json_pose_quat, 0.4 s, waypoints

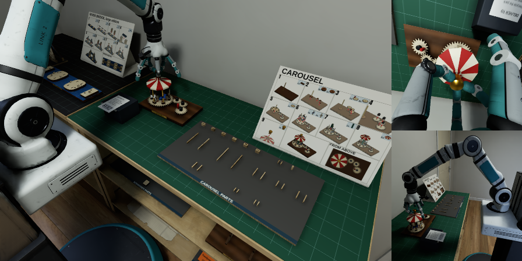R 634 136 164, 0 0 -100, 66 75 0, 21, tips 0 -18 132, 90 -29 144, 11 15 132, -11 15 132, -90 -29 145. Base. Camera -31 -570 644, 61 45 -65, 60 -80 1
{"arm": {"position": [0.634, 0.136, 0.164], "rotation": [0.001, 0.352, 0.936, 0.000], "gripper": 0.021, "thumb": [0.000, -0.018, 0.132], "index": [0.090, -0.029, 0.144], "middle": [0.011, 0.015, 0.132], "ring": [-0.011, 0.015, 0.132], "little": [-0.090, -0.029, 0.145]}, "base": [0.000, 0.000, 0.000]}

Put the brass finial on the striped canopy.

{"arm": {"position": [0.634, 0.135, 0.164], "rotation": [0.000, 0.701, 0.713, 0.001], "gripper": 0.006, "thumb": [0.000, -0.010, 0.126], "middle": [0.007, 0.008, 0.127], "ring": [-0.005, 0.008, 0.127]}}
